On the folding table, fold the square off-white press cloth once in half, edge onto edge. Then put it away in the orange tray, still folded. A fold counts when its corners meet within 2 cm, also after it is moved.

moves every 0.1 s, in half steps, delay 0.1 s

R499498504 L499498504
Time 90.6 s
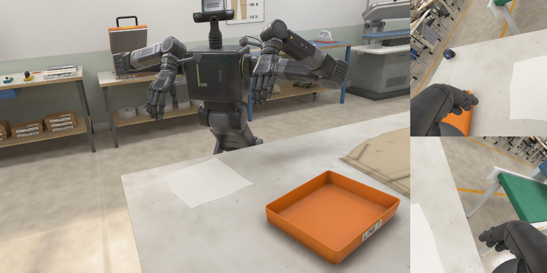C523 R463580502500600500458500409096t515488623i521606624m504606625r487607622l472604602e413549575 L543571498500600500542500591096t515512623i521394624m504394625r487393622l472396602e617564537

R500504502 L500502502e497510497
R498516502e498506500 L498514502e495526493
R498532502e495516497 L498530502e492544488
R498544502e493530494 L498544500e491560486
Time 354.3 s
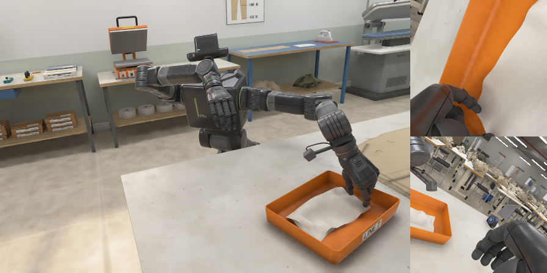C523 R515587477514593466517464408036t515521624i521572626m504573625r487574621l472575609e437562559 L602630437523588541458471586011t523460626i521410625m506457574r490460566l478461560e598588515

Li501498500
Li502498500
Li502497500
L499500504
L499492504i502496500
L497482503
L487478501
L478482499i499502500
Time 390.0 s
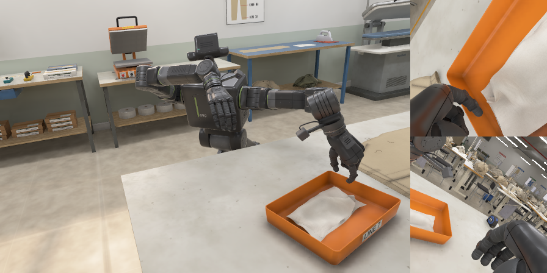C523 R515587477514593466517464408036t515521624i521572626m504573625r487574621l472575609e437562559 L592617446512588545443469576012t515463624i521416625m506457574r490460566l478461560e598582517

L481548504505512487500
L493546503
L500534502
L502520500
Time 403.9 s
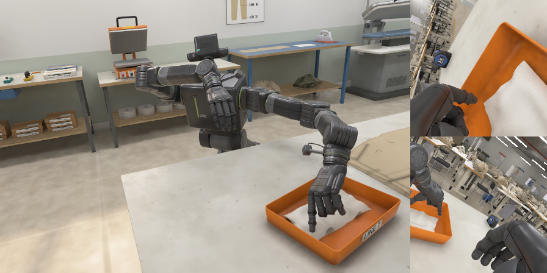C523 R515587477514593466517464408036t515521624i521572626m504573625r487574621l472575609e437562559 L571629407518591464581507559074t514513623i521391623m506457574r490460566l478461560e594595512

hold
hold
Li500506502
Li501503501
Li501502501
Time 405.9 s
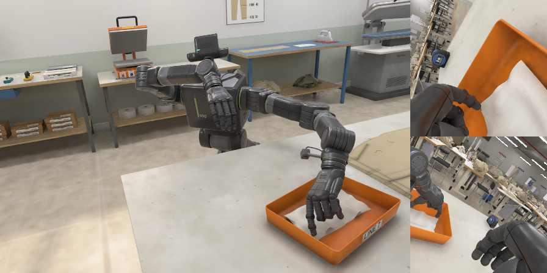C523 R515587477514593466517464408036t515521624i521572626m504573625r487574621l472575609e437562559 L570631406519591464580507559067t515513623i522405626m506457574r490460566l478461560e594596512

L497506503i500505500
L499504504i500505500
Li500504500
Li500503499
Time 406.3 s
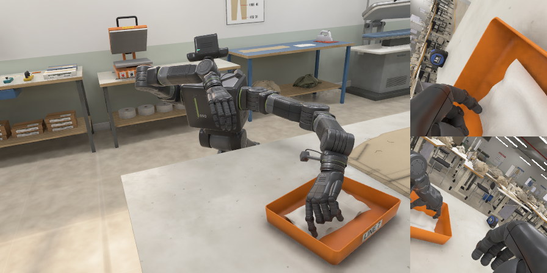C523 R515587477514593466517464408036t515521624i521572626m504573625r487574621l472575609e437562559 L570633406519591464580507559064t513513622i521412626m506457574r490460566l478461560e594596512

L500502502
hold
hold
L502502502498500502500
hold
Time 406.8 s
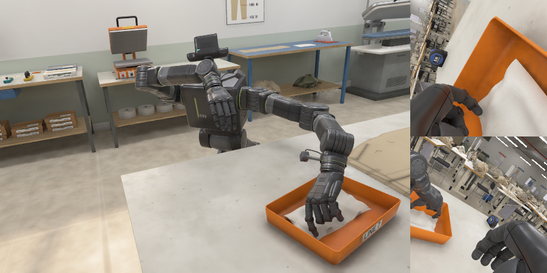C523 R515587477514593466517464408036t515521624i521572626m504573625r487574621l472575609e437562559 L570633406519591464580507559063t513514622i521414625m506457574r490460566l478461560e594597512

hold
hold
Li500495500
hold
hold
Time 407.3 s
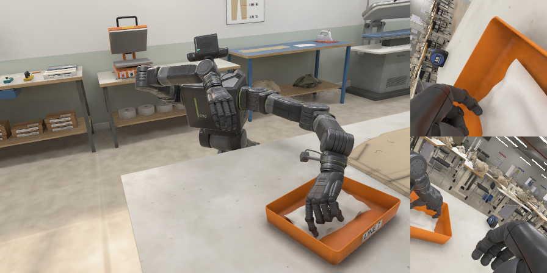C523 R515587477514593466517464408036t515521624i521572626m504573625r487574621l472575609e437562559 L570633406519591463580507559064t513514622i521413625m506457574r490460566l478461560e594597512

Li500497500
hold
Li500498501
Li500498501
Li500497500
Li500495500
hold
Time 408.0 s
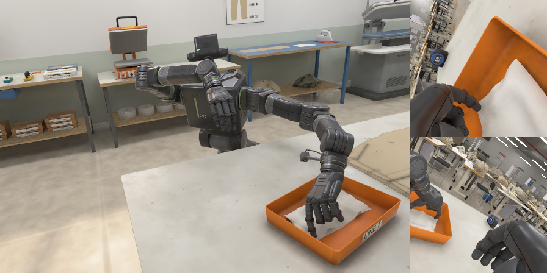C523 R515587477514593466517464408036t515521624i521572626m504573625r487574621l472575609e437562559 L570633406519591463580507559069t513514622i521404626m506457574r490460566l478461560e594597512

hold
hold
L501498504494502509500
L503494505491502512500
L503494505492500510500
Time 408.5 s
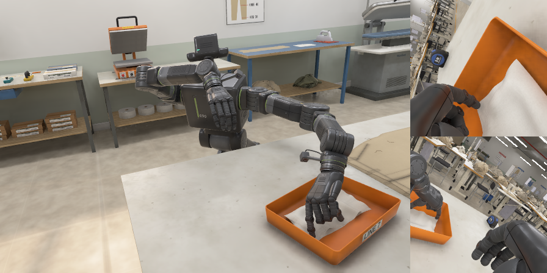C523 R515587477514593466517464408036t515521624i521572626m504573625r487574621l472575609e437562559 L570633406517591462580509559070t513515622i521401626m506457574r490460566l478461560e595597513

hold
hold
hold
Li500505501
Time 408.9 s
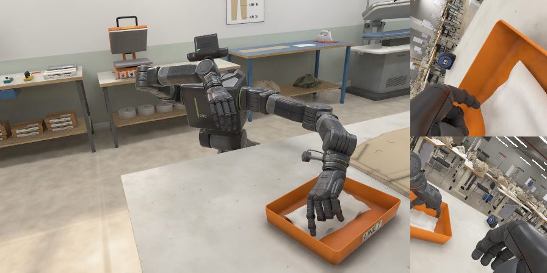C523 R515587477514593466517464408036t515521624i521572626m504573625r487574621l472575609e437562559 L570632406514590459580514558070t513514622i521401626m506457574r490460566l478461560e597598514

Li500507501
hold
Li500504500
Li500504500
Li500504500
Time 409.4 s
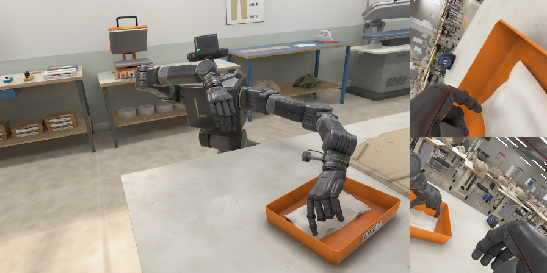C523 R515587477514593466517464408036t515521624i521572626m504573625r487574621l472575609e437562559 L570632406514590459580514558066t513514622i521410627m506457574r490460566l478461560e597598514

Li500504500
hold
Li500503499
hold
Li500503499
Li500503499
hold
L500504502502500498500i500501500
L498506502505498495500
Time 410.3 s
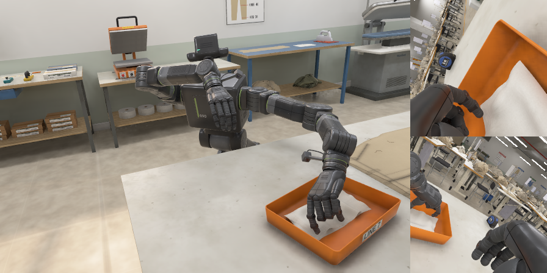C523 R515587477514593466517464408036t515521624i521572626m504573625r487574621l472575609e437562559 L570632406514590459580514558061t513514622i521418625m506457574r490460566l478461560e597598514

L498508502506498491500
L498510502506500493500
L500506502503500497500
hold
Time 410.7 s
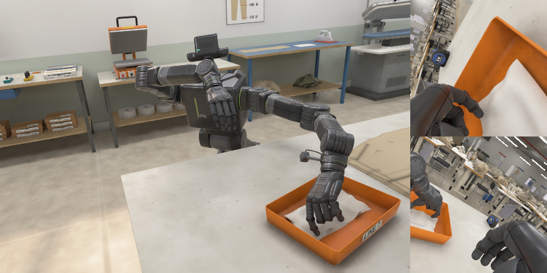C523 R515587477514593466517464408036t515521624i521572626m504573625r487574621l472575609e437562559 L570633406519591463580508560061t512514622i521418625m506457574r490460566l478461560e594597512

L502504502t503498501
hold
Li500491500
Li500490500
Li500491500
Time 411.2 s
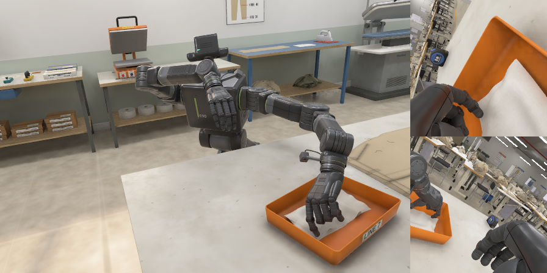C523 R515587477514593466517464408036t515521624i521572626m504573625r487574621l472575609e437562559 L570633406519591464580507560062t512514622i521417625m506457574r490460566l478461560e594597512

Li500494500
Li500495500
hold
hold
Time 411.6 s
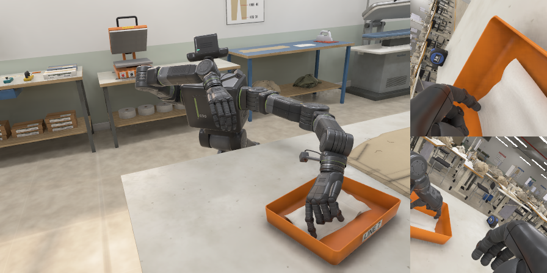C523 R515587477514593466517464408036t515521624i521572626m504573625r487574621l472575609e437562559 L570633406520591464580507560068t512514622i521404626m506457574r490460566l478461560e594597512

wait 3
L502498502494500507500
L503490503491500512500
L503480505
L501470504
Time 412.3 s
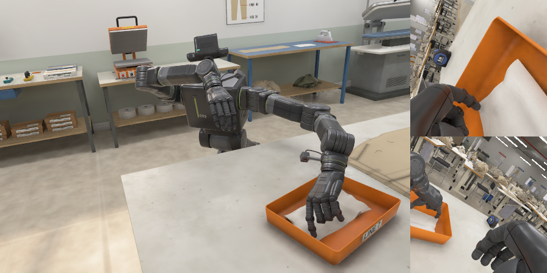C523 R515587477514593466517464408036t515521624i521572626m504573625r487574621l472575609e437562559 L570632406516591461579511560068t513514622i521404626m506457574r490460566l478461560e596597513

L501452504
L505440505
L510438508
L512442509e494474501
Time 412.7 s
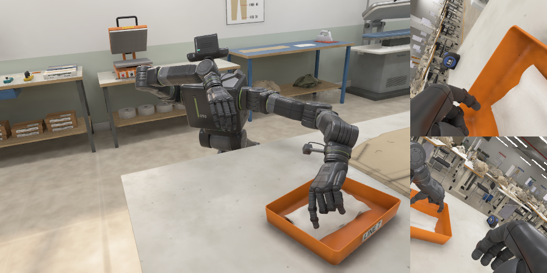C523 R515587477514593466517464408036t515521624i521572626m504573625r487574621l472575609e437562559 L571624406515591460579513559067t515512623i521404626m506457574r490460566l478461560e596595513

L513452507e494476501
L511462506
L505480505500500500500
L499490504
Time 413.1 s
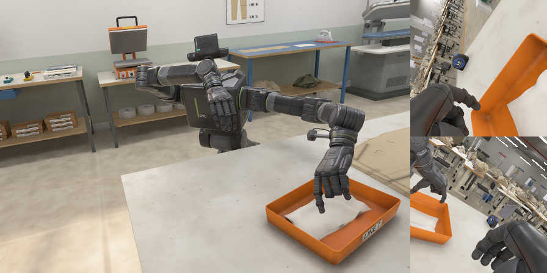C523 R515587477514593466517464408036t515521624i521572626m504573625r487574621l472575609e437562559 L574614407515591460579513559067t515512623i521404626m506457574r490460566l478461560e596590514

hold
hold
R473500511502504500500t500497500i500503500m500503500r500502500l501503500 L507488514502490502500t501485502i497513503
R447504519502510498500t500491500i500509500m500508500r500508500l501509500 L515478526505480505500t504458493i496541501
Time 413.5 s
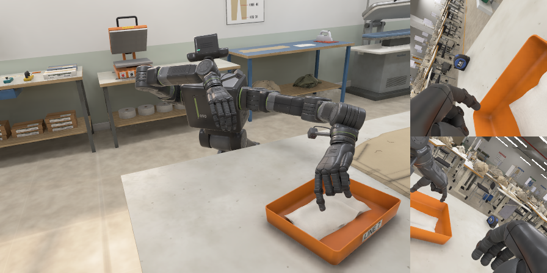C523 R515587477514593466516464408036t515521624i521572626m504573625r487574621l472575609e437562559 L574614407514591461579513560066t515512623i521405626m506457574r490460566l478461560e596590514

R423506526502514498500t500486500i500514500m500513500r500513500l500513500 L521470535509472508500t505448469i497541500
R416508531504514499500t500483500i500516500m500516500r500515501l500513499 L522470540510468508500t505462458i500532496
R411508532507516497500t500484500i500515500m500515500r500515500l500510497 L526472542510466508500i500513497
R409510532507516497500l500508497 L528472543510464510500i500506498
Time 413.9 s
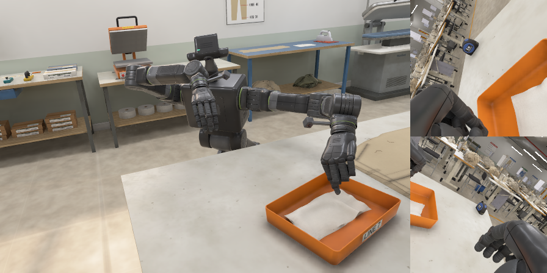C523 R499589482511594467507466406069t515505624i521589626m504589625r487589622l472591609e426562563 L579609415517594469564513576000t521456591i517449626m506457574r490460566l478461560e602588518

R409510532505516497500 L531476548510464510500t500499494
R410510530505516497500 L530480551510466510500t500500496i500501500
R409508532506516499500 L531482556510466508500
R409508532506516499500 L533484556510464508500
